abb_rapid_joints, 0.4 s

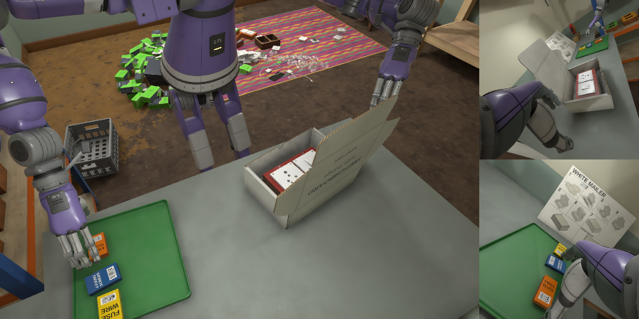R joints 25 104 -55 102 52 -7 52, 353 -524 74, 2 0 -100, 99 -13 2, 96, tips 15 -21 119, 21 112 121, 4 114 121, -12 114 117. L joints 52 59 -26 104 91 -72 -33, 466 237 191, 4 -9 -100, -50 86 -10, 70, tips 15 -4 124, 21 -90 125, 4 -89 125, -12 -89 121. Torso joints 500. Base. Camera 820 -409 677, -58 35 -74, 54 84 -3
T_ROB_R: MoveAbsJ [24.7,103.7,-54.6,102.2,51.7,-7.4,51.7], vmax, fine, tool0;
T_ROB_R: g_MoveTo 96.0;
T_ROB_R: Set_thumb [15.2,-20.6,118.9];
T_ROB_R: Set_index [21.1,112.5,121.3];
T_ROB_R: Set_middle [4.0,114.3,120.7];
T_ROB_R: Set_ring [-12.3,114.4,117.3];
T_ROB_L: MoveAbsJ [51.9,58.6,-26.5,103.9,90.6,-71.9,-32.7], vmax, fine, tool0;
T_ROB_L: g_MoveTo 70.2;
T_ROB_L: Set_thumb [15.1,-4.2,124.1];
T_ROB_L: Set_index [20.8,-89.5,125.5];
T_ROB_L: Set_middle [4.3,-89.2,125.4];
T_ROB_L: Set_ring [-12.1,-89.5,121.1];
Set_torso [500.2];
Set_base [0.0,0.0,0.0];

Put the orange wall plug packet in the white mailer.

T_ROB_R: MoveAbsJ [32.6,94.8,-64.2,95.9,40.8,-7.1,56.7], vmax, fine, tool0;
T_ROB_R: g_MoveTo 83.7;
T_ROB_R: Set_thumb [15.1,-2.0,124.2];
T_ROB_R: Set_index [20.9,92.2,125.5];
T_ROB_R: Set_middle [4.0,97.5,125.7];
T_ROB_R: Set_ring [-12.2,98.4,121.9];
T_ROB_L: g_MoveTo 70.5;
T_ROB_L: Set_thumb [15.2,-4.2,124.1];
T_ROB_L: Set_index [20.9,-89.4,125.5];
T_ROB_L: Set_middle [4.3,-88.9,125.1];
T_ROB_L: Set_ring [-12.1,-89.6,121.1];
